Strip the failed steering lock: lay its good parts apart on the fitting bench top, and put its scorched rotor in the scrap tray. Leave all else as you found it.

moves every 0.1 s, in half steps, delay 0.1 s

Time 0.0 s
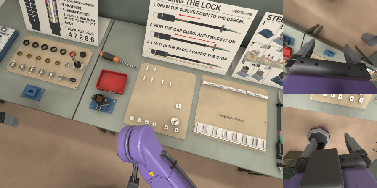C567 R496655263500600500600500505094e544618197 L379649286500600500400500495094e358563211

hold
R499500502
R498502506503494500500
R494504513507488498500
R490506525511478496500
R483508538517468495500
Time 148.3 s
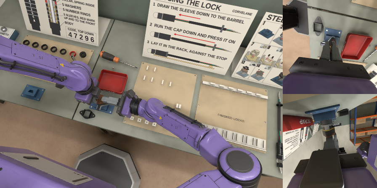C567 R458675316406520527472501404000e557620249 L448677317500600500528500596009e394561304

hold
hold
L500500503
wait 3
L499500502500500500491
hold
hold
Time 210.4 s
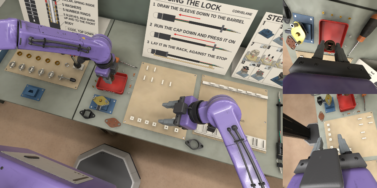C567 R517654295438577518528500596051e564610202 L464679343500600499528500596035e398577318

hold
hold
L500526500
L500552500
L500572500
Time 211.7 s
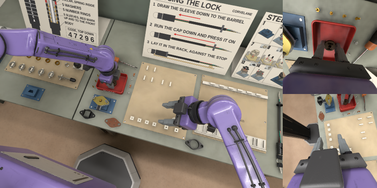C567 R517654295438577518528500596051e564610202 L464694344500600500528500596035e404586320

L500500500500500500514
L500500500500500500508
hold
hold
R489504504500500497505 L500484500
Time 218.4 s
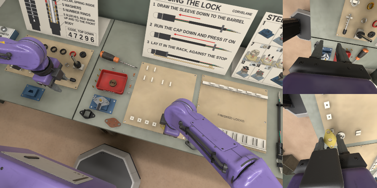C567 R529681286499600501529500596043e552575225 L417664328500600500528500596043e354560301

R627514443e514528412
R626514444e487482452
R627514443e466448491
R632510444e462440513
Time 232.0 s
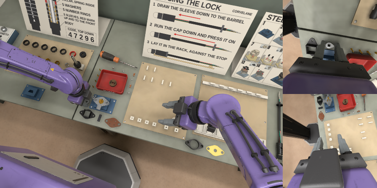C567 R517654295439577518528500596051e542562217 L435694321501600500528500596034e367590327

L511390499e474450472
L547400492e519454479
L585436483499500502486e571470495
L602486481e602492507
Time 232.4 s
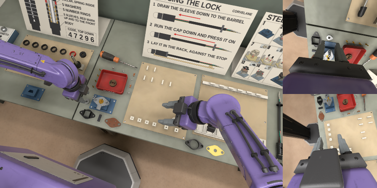C567 R517654295439577518528500596051e542562217 L437679321501600500528499596034e364582323

L593522482e598512512
L558538488
L526538493
L504530498
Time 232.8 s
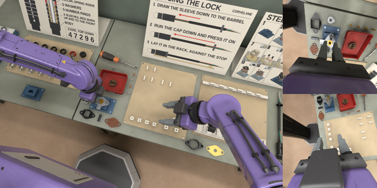C567 R518654295439577518528500596051e542562217 L453679318499600500528501596020e380582324

L500524500
hold
L502508501
hold
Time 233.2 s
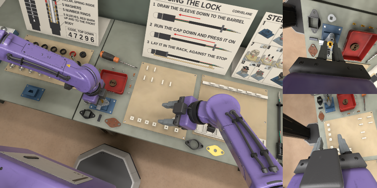C567 R517654295439577518528500596051e542562217 L453684318500600500528501596020e382585325

hold
hold
L500500500500500500480
hold
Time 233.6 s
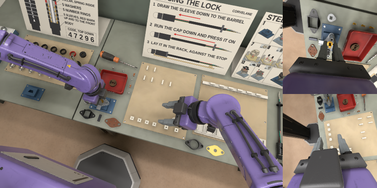C567 R517654295439577518528500596051e542562217 L453684318500600500528500596020e383585325

hold
hold
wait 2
L498486499
L498470499
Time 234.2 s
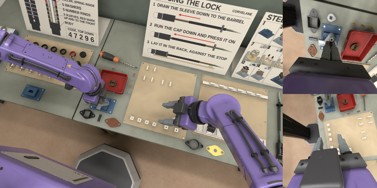C567 R517654295439577518528500596051e542562217 L454684318500600500528500596007e383585325

L500448500
L500436500e479474488
L500428500e476472486
L500430500e478474485
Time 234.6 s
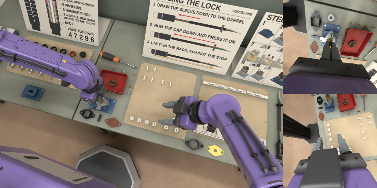C567 R517654295439577518528500596051e542562217 L453675318500600500528500596007e380581323

L500450500
hold
hold
hold
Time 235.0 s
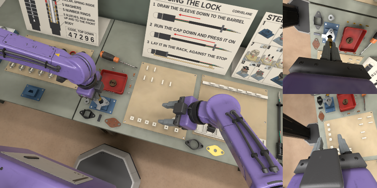C567 R517654295439577518528500596051e542562217 L453667318500600500528500596007e377577321

hold
L479498517
L454498535
L425502558e421516503
L412512568e413526503
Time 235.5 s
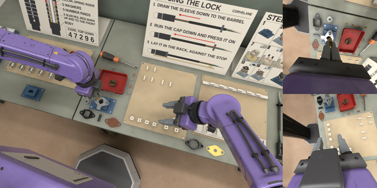C567 R517654295439577518528500596051e542562217 L451667320500600500528500596007e374578321

L428542558e438536510
L458572533e478540515
L486586512e507538521
L498578503e518534519
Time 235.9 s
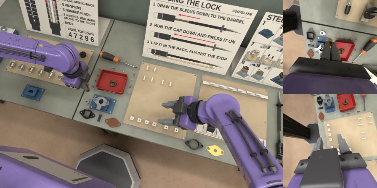C567 R517654295439577518528500596051e542562217 L438673330500600499528501596007e363583323

L500560500e516526515
L498544499e510520510
L498526499
hold
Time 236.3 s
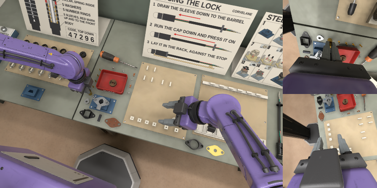C567 R517654295439577518528500596051e542562217 L438685330500600499528501596007e366588326

hold
hold
hold
L500502500500500500514
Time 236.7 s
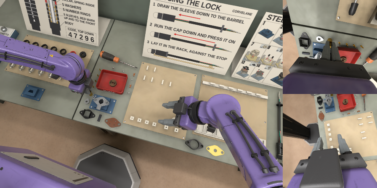C567 R517654295439577518528500596051e542562217 L438686330500600500528500596007e366589326

L500502500500500500508
L500498500
L502480501
L503462500
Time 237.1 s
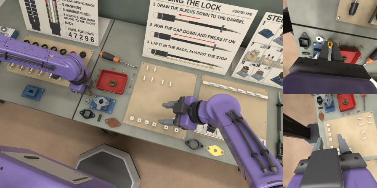C567 R517654295439577518528500596051e542562217 L438687330500600500528500596015e366589326

L512438489
L524428476
L547442453e534466489
L564470436500500500540e561476495
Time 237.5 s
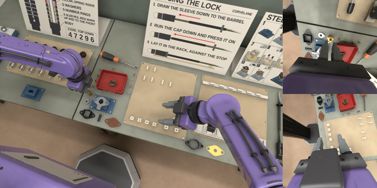C567 R517654295439577518528500596051e542562217 L440678329500600500528500596015e366584324

L569500432500500500540e576490501
L560522441500500500540
R500500500 L538538462500500500517
L518548481
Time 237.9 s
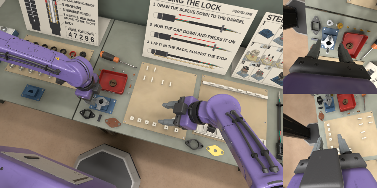C567 R517654295439577518528500596051e542562217 L452676317500600500528500596073e379581324

L504552495
L500550500
L500542500e508526512
L500530500e505522509
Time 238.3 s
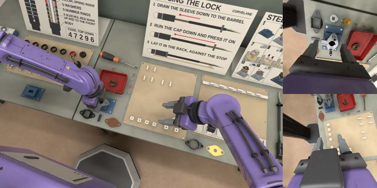C567 R517654295439577518528500596051e542562217 L453685316500600500528500596072e383585325

L500518500e501514506
Le502504501
hold
hold
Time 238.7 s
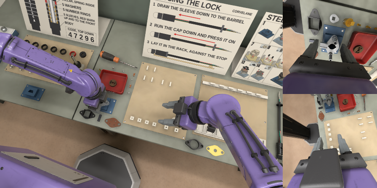C567 R517654295439577518528500596051e542563217 L453688316500600500528500596072e384587326

hold
L498500499500500500460
L498500499500500500460
L500500500500500500460
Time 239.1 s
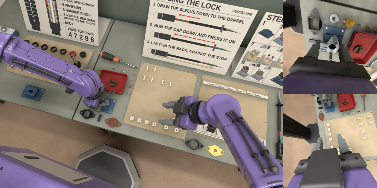C567 R517654295439577518528500596051e542562217 L453688316500600500528500596060e384587326

L500500500500500500490
L500500500500500500490
L500500500500500500490
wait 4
R489500504501500506500 L500484500
R478502508504500511500 L500468500498498499500
R463504514506500518500 L501458498498490496500
R452504518507500523500 L504456498497478490500
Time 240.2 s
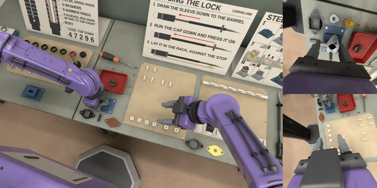C567 R516654295437575519528500596051e543564217 L453686316500600500528500596060e383586325

R440504524508500529500 L507454498492456481500
R431506529509500533500 L514448498486434473500e442480490
R423506533511500537500 L520444498478418470500e435484489
R420504533513500538500 L527440496471410466500e436486487
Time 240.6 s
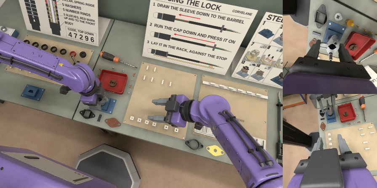C567 R506655299426563522528500596051e550571220 L454678316510599497506502600060e376581323

R420504533512500540500 L533438493465408467500e444486486
R423504533512500540500 L539438493459408468500e450488486
R425504533510502539500 L541438494454410468500e454492487
R431504529510502536500 L542438495450412470500e460496489
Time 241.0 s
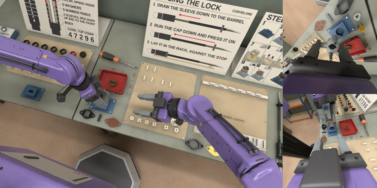C567 R492656305413543524527500596051e557583226 L459668315533594490456525586060e366579321

R439502525511502532500 L539440496447420473500
R450502521509502527500 L534446496446430478500
R462502516507502521500 L527456496455446482500
R473502512504500514500 L520468498467460487500
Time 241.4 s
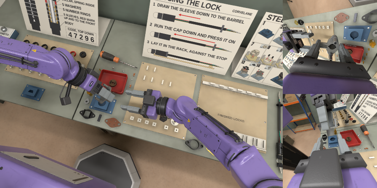C567 R481657310407524527528500596051e560594233 L466658314554583484429555544060e360578320

R484500508504500508500 L511482499481478492500
R493500502
hold
hold
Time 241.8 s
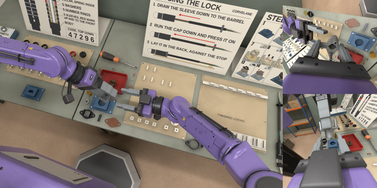C567 R478657311405518527528500596051e560598236 L469654313561577482426564521060e358578319

R479504504
R460508509
R444510512
R447510512
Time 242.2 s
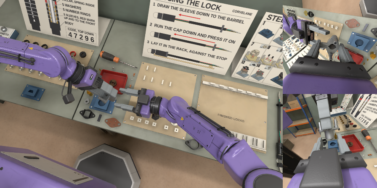C567 R475658312405517527528500596051e560599238 L469654313561577482426564521060e358578319

R465506508
hold
hold
hold
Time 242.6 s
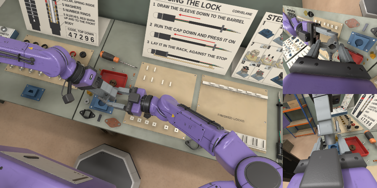C567 R468659314405517527528500596051e559600243 L469654314561577482426564521060e358578319

hold
R498500499500500500460
R498500499500500500460
R498500499500500500466
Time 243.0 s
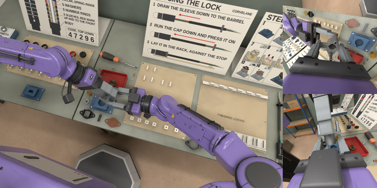C567 R468659314405517527528500596034e559601242 L469654313561577482426564521060e358578319

hold
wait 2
L500498500500500500514
hold
hold
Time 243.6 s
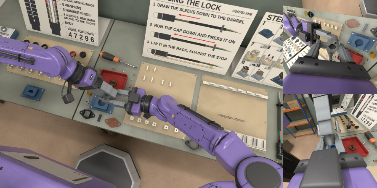C567 R468659314405517528528500596034e559601242 L469654313561577482426564521064e358578319

R500498500
L492490501
L478474505
L452456513
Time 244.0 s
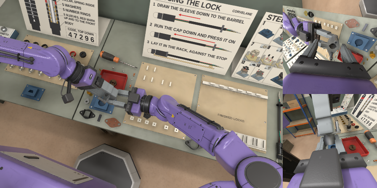C567 R468659314405518527528500596034e559601243 L468653314561577482426564521074e358578319

L421448522
R501502498496504492500 L391464531e380544458
R508506496492512478500e494458485 L372498536500500500500e369570452
R512512494486524460500 L365530538
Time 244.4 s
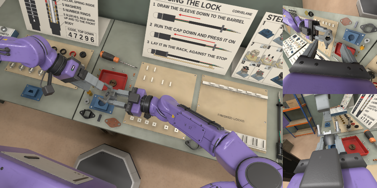C567 R468660314406520529529500596034e559600242 L455646318562577482426564522074e343581314

R515516491478540447500 L369546536
R514524488469556442500 L388544528
R517534485463568440500 L414534521
R517544482455576444500 L444522512
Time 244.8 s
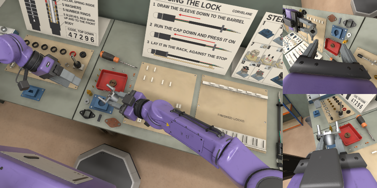C567 R470663312426551545552501585034e556587237 L433652324562576482427565521074e323596304

R513548480450582447500e424422557
R509546482444584455500e391414582 L489506504
R504540483439586461500e367418591
R501536486436586472500e371442589
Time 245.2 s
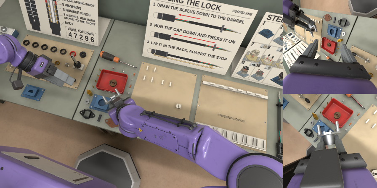C567 R473671310470582549587501550034e544573244 L428654325562577482426564521074e319602300

R496534486432588479500e399482585
R492534488431588491500e436522580 L501500498
R489536491433586500500
R490532497440586508500
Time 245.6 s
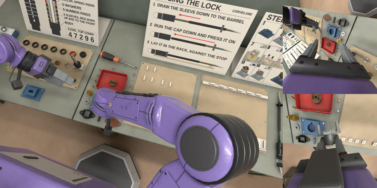C567 R473677308500598519600500499034e526567260 L428654325561577482426564521074e319602300

R492522501448586514500
R492512504454586519500
R492508507459588526500
R493506509464588530500e549554503
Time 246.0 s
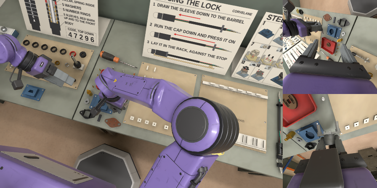C567 R471681308493599488586500449034e526578268 L428654325561577482426564521074e319602300

R494506513467588535500e559554491
R496506515470584540500
R499506514473578547500
R503504512476572555500
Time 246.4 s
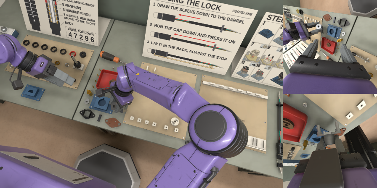C567 R470683310458589480544500410034e539591266 L428654325562577482426564521074e319602300

R507502511480566563500
R509500507484554569500
R512500504488538570500
R512500504493522563500
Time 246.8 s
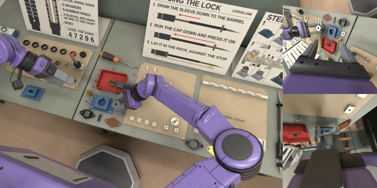C567 R471683312426567490513500401034e551604258 L428654325561577482426564521074e319602300

R510498503497510552500
R506498502499504537500
R504496501500502526500e504542488
R503498500499500520500
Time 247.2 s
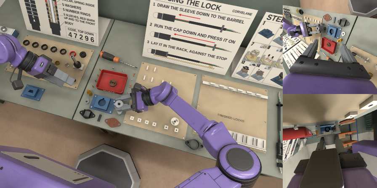C567 R472683312410543494506500400034e557619251 L428654325561577482426564521074e319602300

R504498498499500517500
R504498501499500517500
R503500500499500520500e498536493
R503498500498500519500
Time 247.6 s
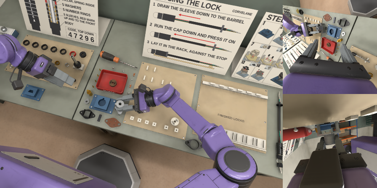C567 R473682312406532494506500400034e557624249 L428654325561577482426564521074e319602300

hold
hold
hold
hold
R501482498479506494500e506498489
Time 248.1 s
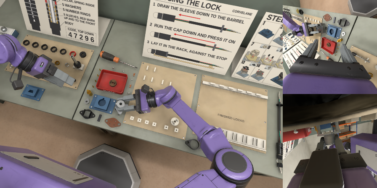C567 R473682312404526494506499400034e556628249 L428654325561577482426564521074e319602300

R508464496456514485500e512474484
R528458487427524475500e521450471
R551466474408534468500
R578482463396542463500
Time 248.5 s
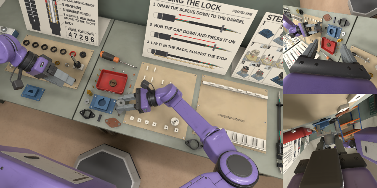C567 R475678312405532494499478403034e558624246 L428654325561577482426564521074e319602300

R595492455393550464500
R604500453395556462500
R607504449396560463500
R607504449399564463500
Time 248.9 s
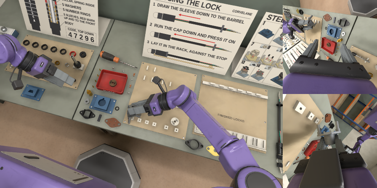C567 R490676305413548495465430438034e562613236 L428654325561577482426564521074e319602300

R607504449402568463500
R607504449405574462500
R607504449407578462500
R607504449412584463500
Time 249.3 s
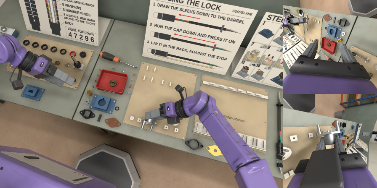C567 R508677296423564496436423505034e564607224 L428654325561577482426564521074e319602300

R608502451416586464500
R608502451422590463500
R610502449425594463500
R610504449429598464500
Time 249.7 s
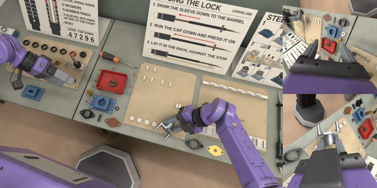C567 R527677288436577497443456569034e565607210 L428654325561577482426564521074e319602300

R610504449433602465500
R608502451438604466500
R608502451443608465500
R610500449448610466500
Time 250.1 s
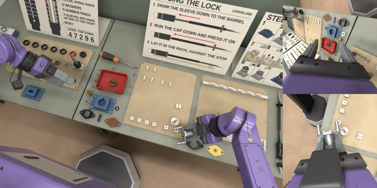C567 R545678279452587498492498600034e563616198 L428654325561577482426564521074e319602300

R610500449453612465500
R611500448458614466500
R612500449463616466500
R612500449471618466500
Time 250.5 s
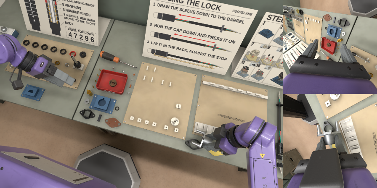C567 R564678271469595498557520580034e560627191 L428654325561577482426564521074e319602300

R611498448475620467500
R611498448482620468500
R605502451487616469500
R585522460493594474500
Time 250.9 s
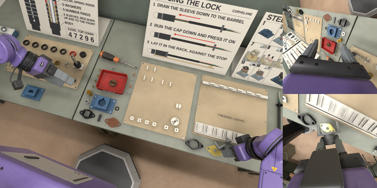C567 R585678261489599499599511511034e556634186 L428654325561577482426564521074e319602300

R561542472497566482500
R534556483499536489500
R516556492
R505546497
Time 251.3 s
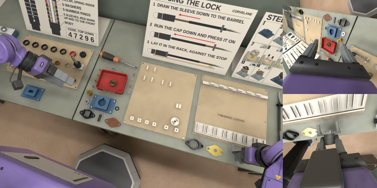C567 R595685257499600499596501473034e554638185 L428654325561577482426564521074e319602300

R501532498
R500516500
hold
hold
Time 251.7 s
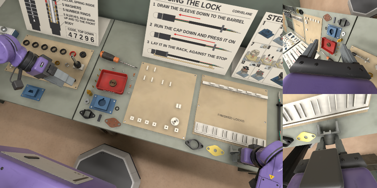C567 R596691256500600499596500472034e553640185 L428654325561577482426564521074e319602300

hold
R500500500500500500514
R500500500500500500512
hold
